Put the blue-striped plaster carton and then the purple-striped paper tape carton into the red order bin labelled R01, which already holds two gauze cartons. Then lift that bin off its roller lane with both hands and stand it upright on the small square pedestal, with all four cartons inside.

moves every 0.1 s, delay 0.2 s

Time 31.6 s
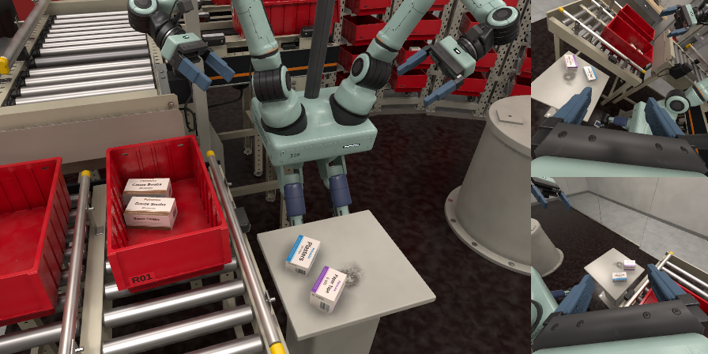C538 R477586449575550456459481411094e482545530 L588594461419555481456463582094e621548545

hold
R502502494501503500500
R506505483502506501500
R512511470504512501500
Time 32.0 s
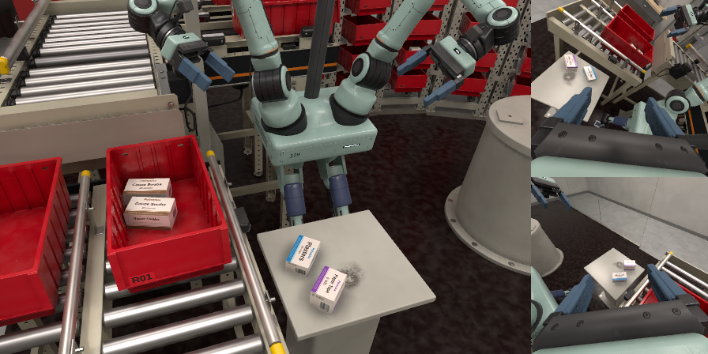C538 R477586449575550456459481411094e482545530 L588594461419555481456463582094e621548545

R518516459506517502500
R522522454507521501500
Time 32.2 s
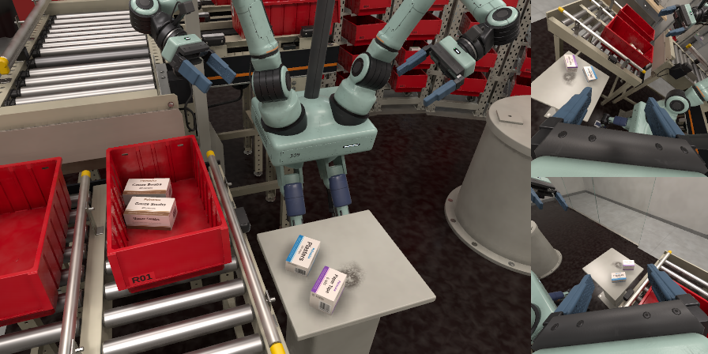C538 R477587446573551454456482412094e482545530 L588594461419555481456463582094e621548545

R524526453507523502500
R524530455507524501500
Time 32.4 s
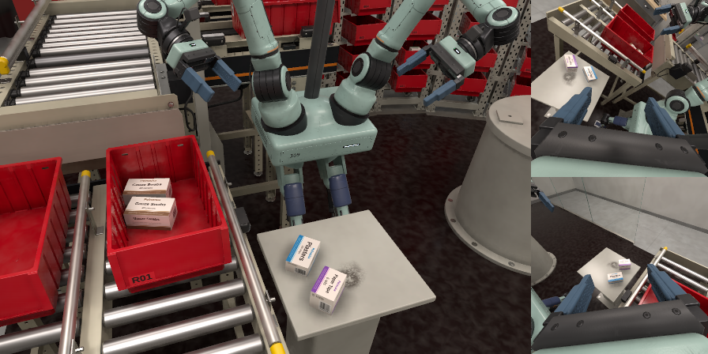C538 R480590440568553449449485416094e483545530 L588594461419555481456463582094e621548545

R525533458507525501500
R525536462506526501500
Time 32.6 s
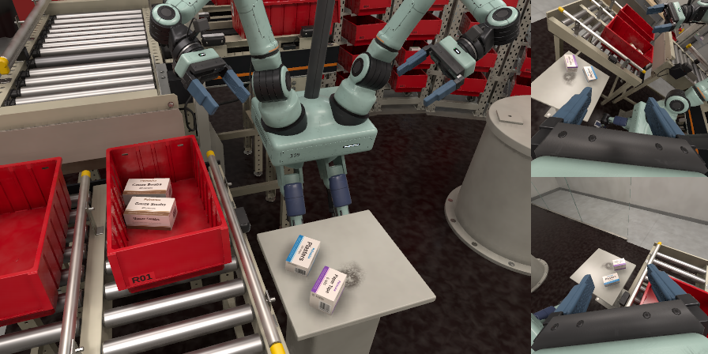C538 R484594432561556444439488422094e484544529 L588594461419555481456463582094e621548545

R526539467506526501500
R527542472506526501500
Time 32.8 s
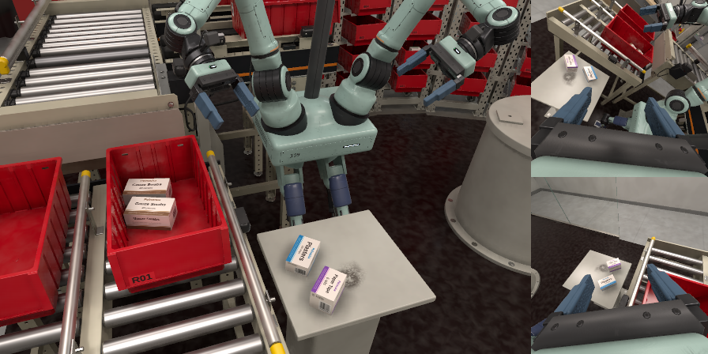C538 R488599426553558438429490430094e485544529 L588594461419555481456463582094e621548545

R527545476505526500500
R528548480505526499500
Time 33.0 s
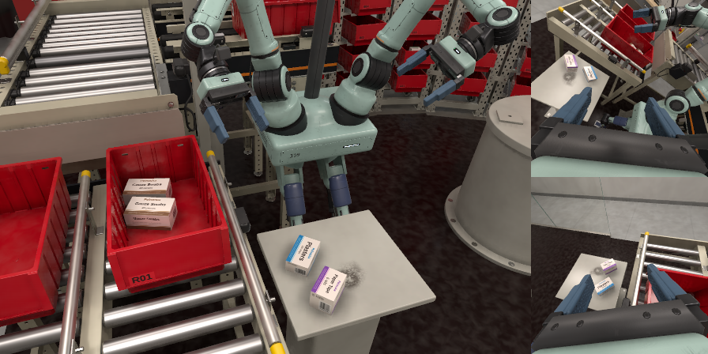C538 R492605420544561433420492440094e485544528 L588594461419555481456463582094e621548545

R528550484504526499500
R527549489504524499500
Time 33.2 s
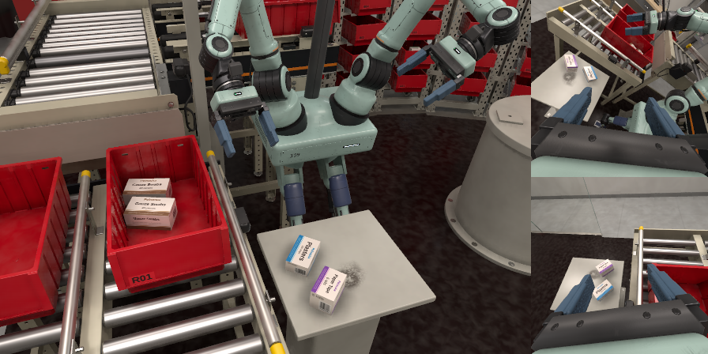C538 R496612417534563430413494452094e486544526 L588594461419555481456463582094e621548545

R524547494504522500500
R522544497504520500500
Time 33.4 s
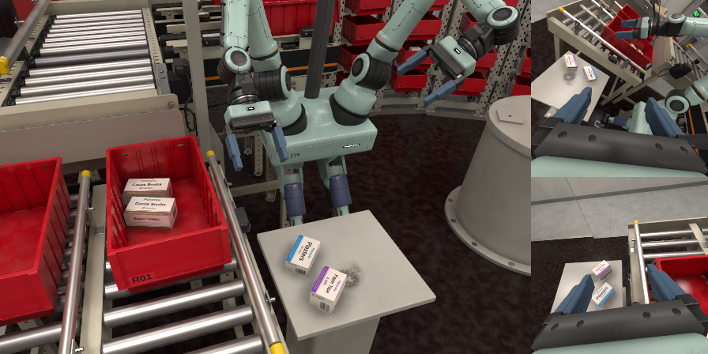C538 R501620414525564427407496464094e486544522 L588594461419555481456463582094e621548545

R522546499503520500500
R525551500502522499500
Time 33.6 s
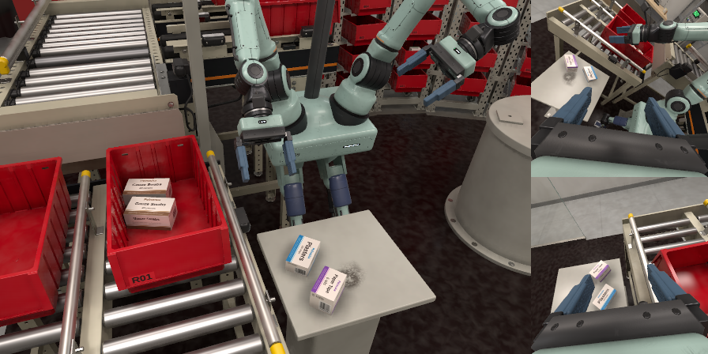C538 R505627413516566426403497476094e484545518 L588594461419555481456463582094e621548545

R528557503502524499500
R531561506502525499500
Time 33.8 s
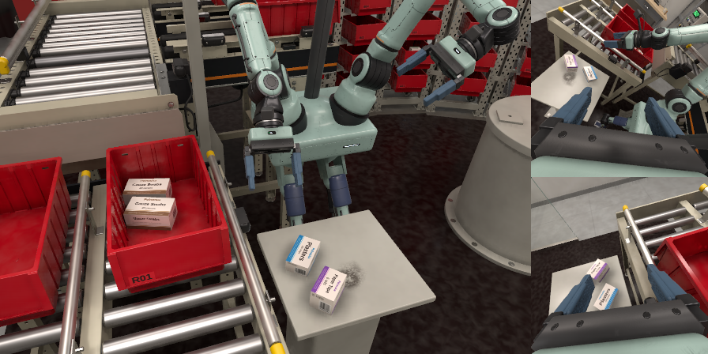C538 R508634413508567426401497486094e483547512 L588594461419555481456463582094e621548545

R530563509501525499500
R530565513501525499500e539535430
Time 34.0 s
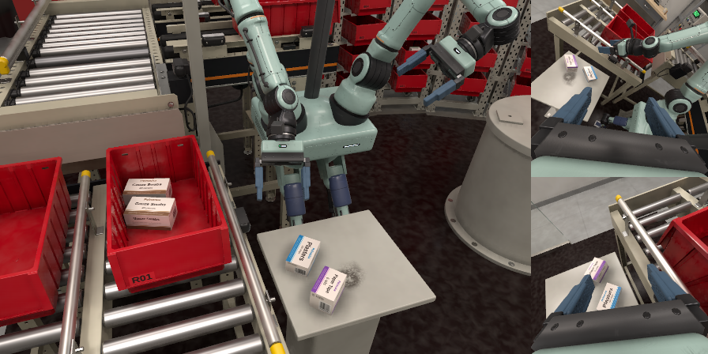C538 R512643413499568427400498499094e485549503 L588594461419555481456463582094e621548545

R528563514501523499500
R527559515501521499500
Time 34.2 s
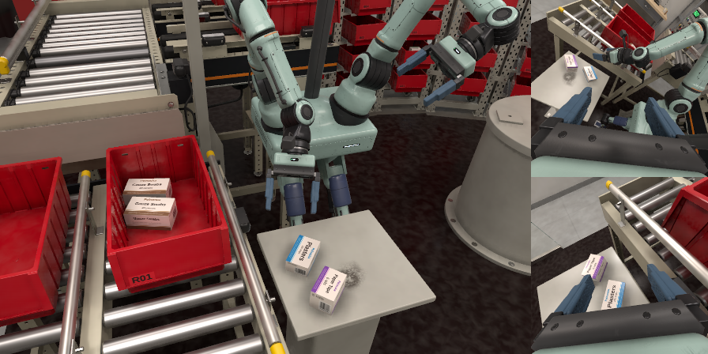C538 R517653414490569428401498513094e489553492 L588594461419555481456463582094e621548545

R523551515500518499500
R519542514500515499500
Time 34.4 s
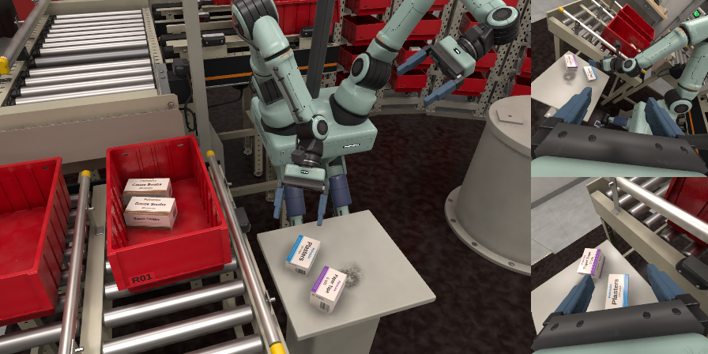C538 R522663416481569430403499525094e496559482 L588594461419555481456463582094e621548545

R513529510500511499500
hold
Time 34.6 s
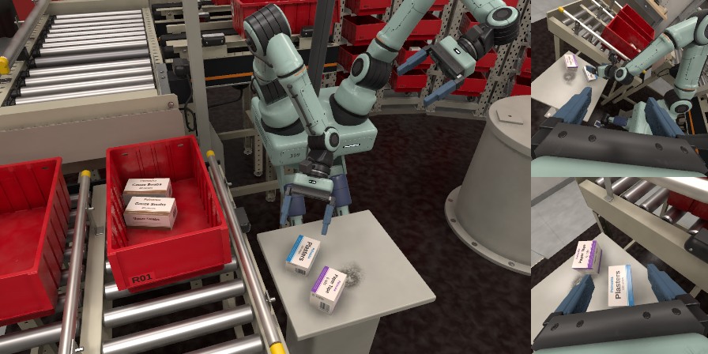C538 R525672419475570433406500535094e502565474 L588594461419555481456463582094e621548545

R503507502
hold
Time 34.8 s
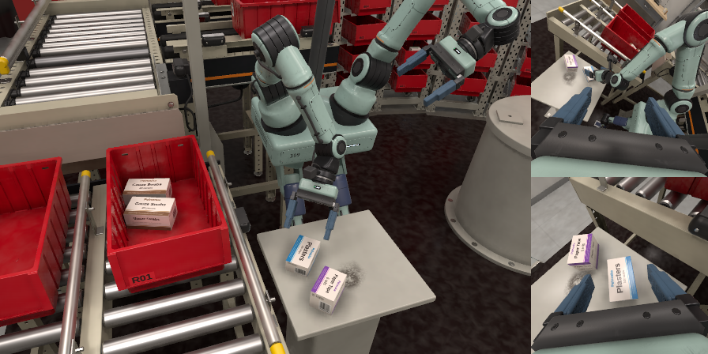C538 R527676420471570434409500541094e507570469 L588594461419555481456463582094e621548545

hold
hold
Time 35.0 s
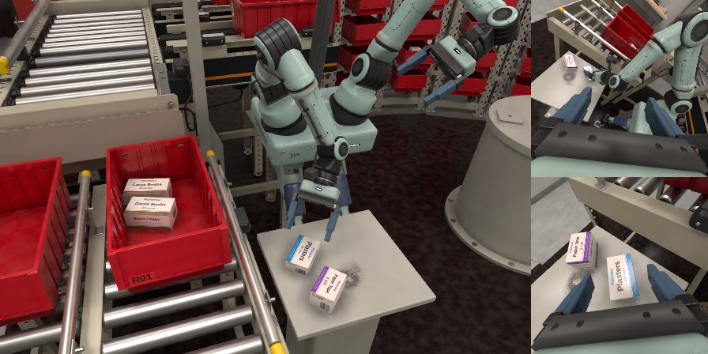C538 R528677421470570435409500542094e508571468 L588594461419555481456463582094e621548545

R498512496
R495523491
R493535486
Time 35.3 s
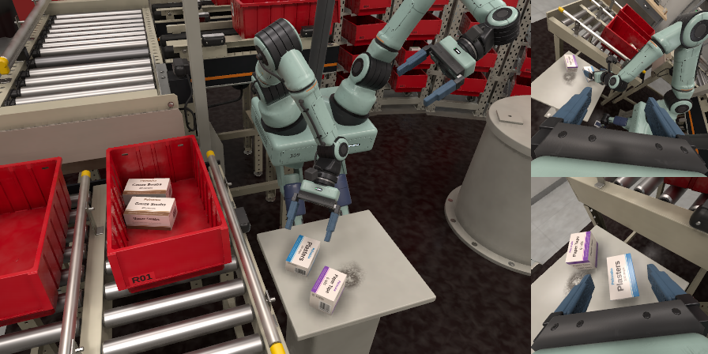C538 R528677421470570435409500542094e508572468 L588594461419555481456463582094e621548545

R492538483
R492536483
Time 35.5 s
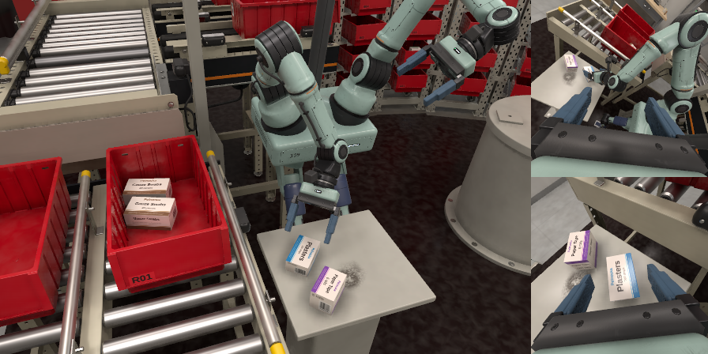C538 R527680420470570435409500542094e509574466 L588594461419555481456463582094e621548545

R492530485
R494520489
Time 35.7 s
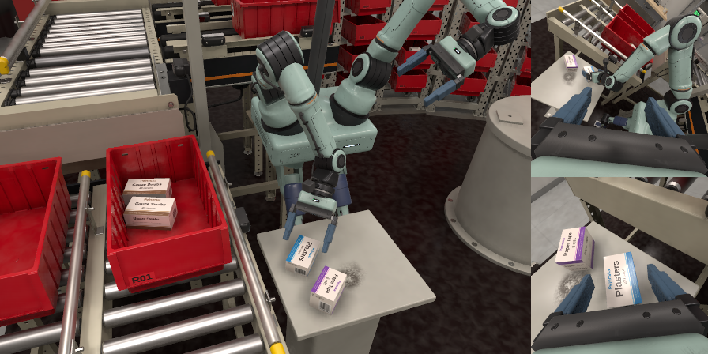C538 R526686417470570435409500542094e510578463 L588594461419555481456463582094e621548545

hold
R500504497500500500500
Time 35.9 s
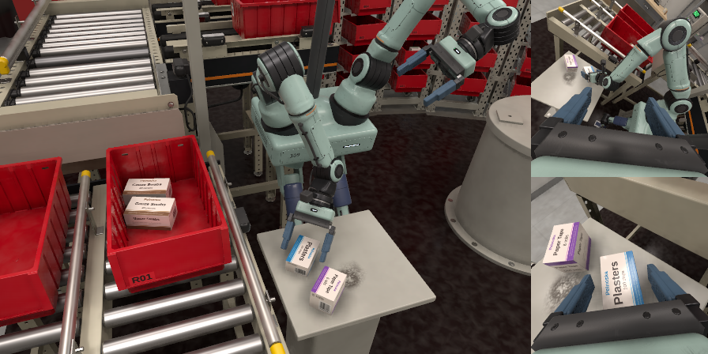C538 R525691415470570435409500542094e510583460 L588594461419555481456463582094e621548545

R500501500500500500460
R500500500500500500460
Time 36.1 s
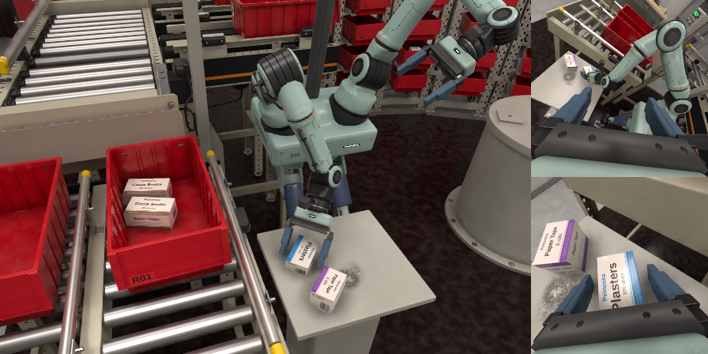C538 R524693413470570435409500542094e510585459 L588594461419555481456463582094e621548545

R500500500500500500460
R500500500500500500490
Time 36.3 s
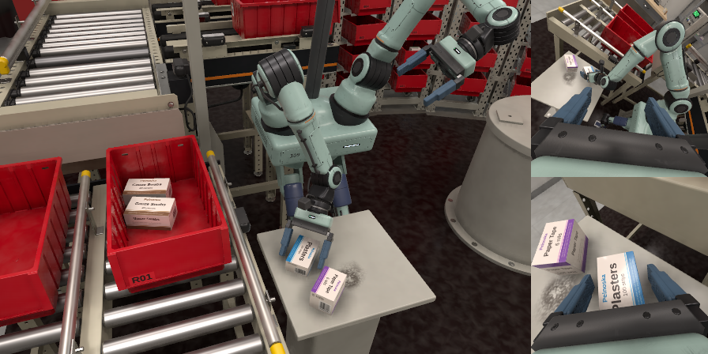C538 R524694413470570435409500542086e510585459 L588594461419555481456463582094e621548545

R500498500500500500490
R500489500500500500490
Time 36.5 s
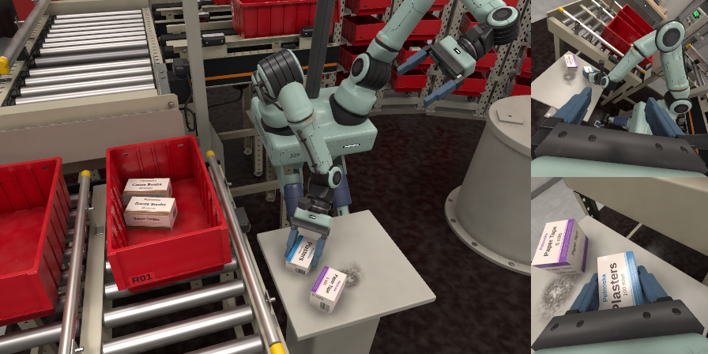C538 R524694413470570435409500542062e510585459 L588594461419555481456463582094e621548545

R500477500500500500490
R501463500
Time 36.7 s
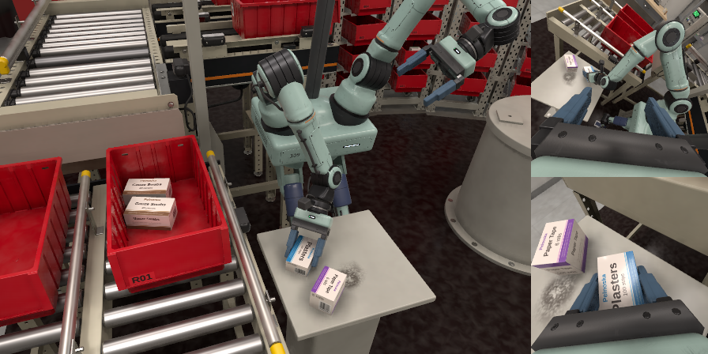C538 R524694413470570435409500542062e510585459 L588594461419555481456463582094e621548545

R501454500
R500453500
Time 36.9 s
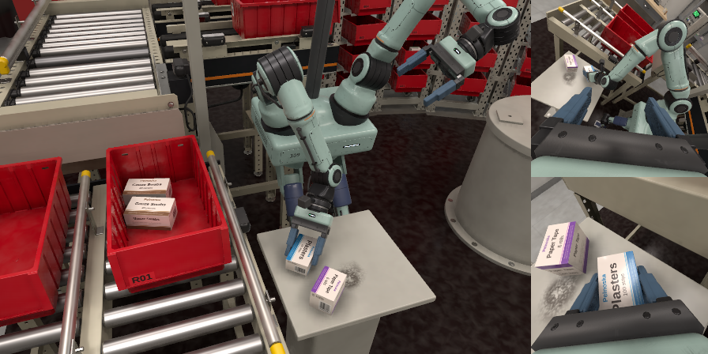C538 R524691413470570435409500542062e509583460 L588594461419555481456463582094e621548545

R500459501
R499472500
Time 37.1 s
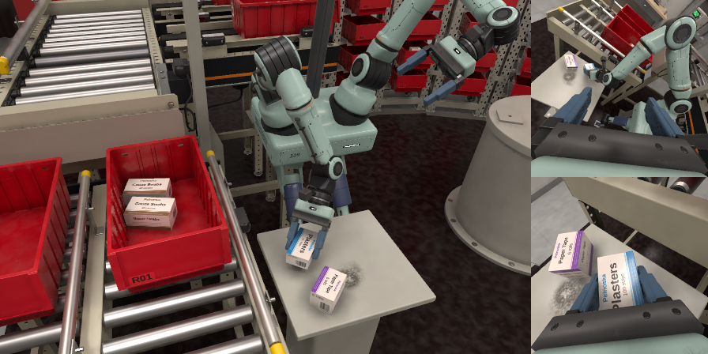C538 R524685413470570435409500542062e508578463 L588594461419555481456463582094e621548545

R500485500
hold
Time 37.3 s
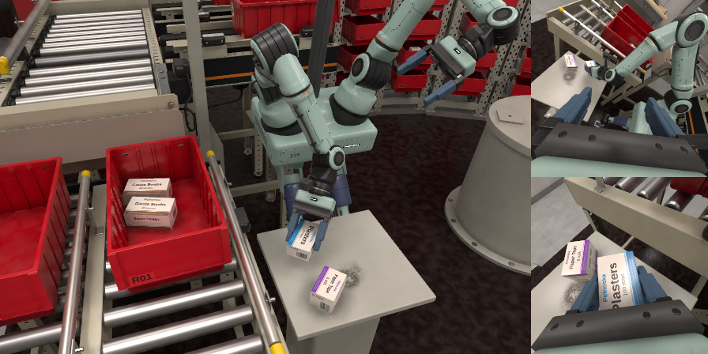C538 R524677413470570435409500542062e506572467 L588594461419555481456463582094e621548545

hold
hold
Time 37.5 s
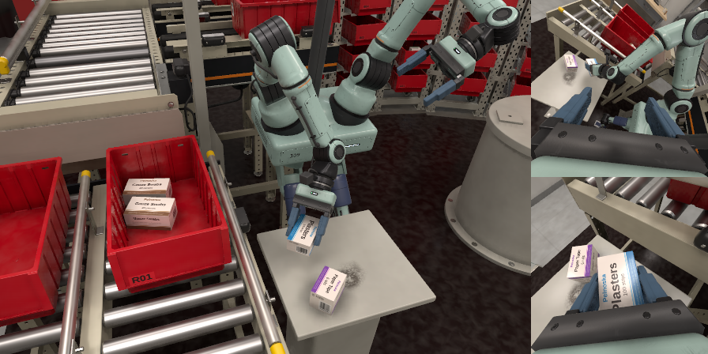C538 R524674413470570435409500542062e505570469 L588594461419555481456463582094e621548545

R493487501499499500500
R485474501498496501500
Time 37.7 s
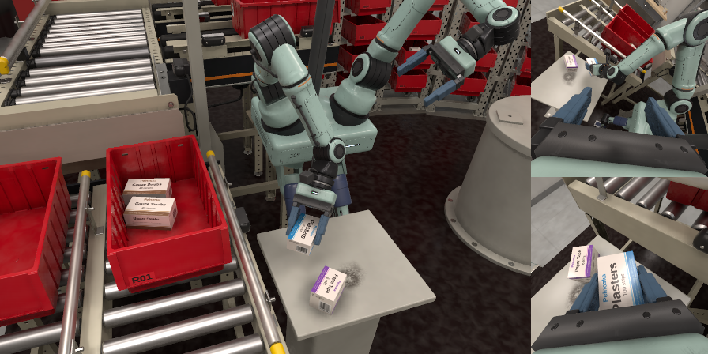C538 R524674413470570435409500542062e505570469 L588594461419555481456463582094e621548545

R475457502497494501500
R469447503496492501500
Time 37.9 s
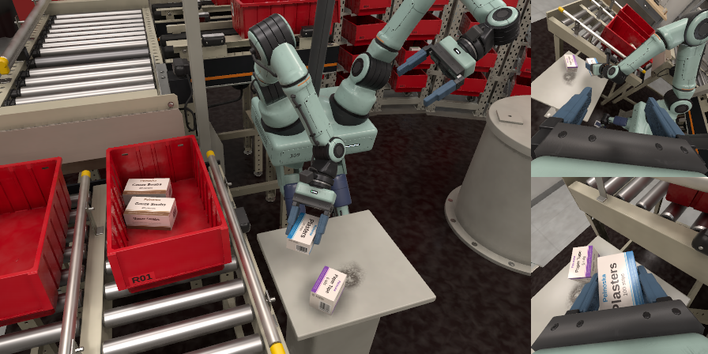C538 R523672413470570435409500542062e505569470 L588594461419555481456463582094e621548545

R465440504496491501500
R462437504496490501500
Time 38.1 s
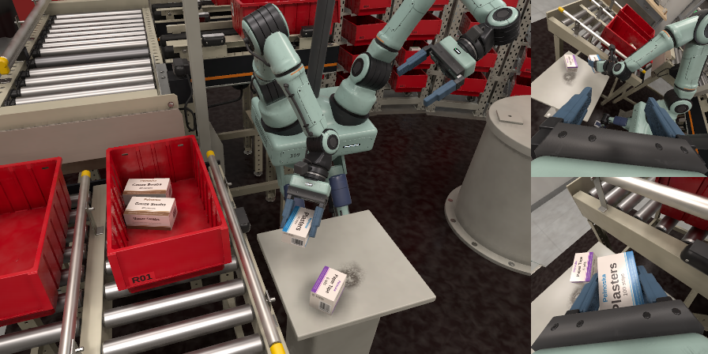C538 R520665413472568432408500538062e501565474 L588594461419555481456463582094e621548545

R459437503496490502500
R456439501496489502500
